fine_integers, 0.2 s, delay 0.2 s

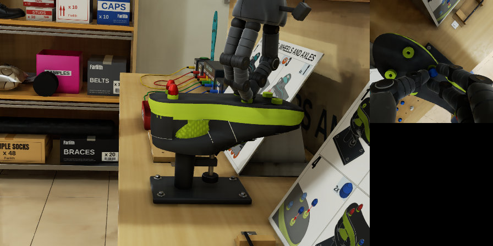R 697 -164 211, -10 -1 -100, -79 -61 8, 2, tips 0 -15 176, 15 17 178, -15 2 175. Base. Camera 473 -968 359, 14 96 -26, 99 -13 7
69669,-16425,21085,27689,-13712,-1338,180,0,-1478,17648,1517,1668,17822,-1517,235,17497,0,0,0

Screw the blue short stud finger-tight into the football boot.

69880,-16353,21069,25297,-17950,-1465,0,0,-794,17331,1517,502,17368,-1517,244,17493,4,-1,-3
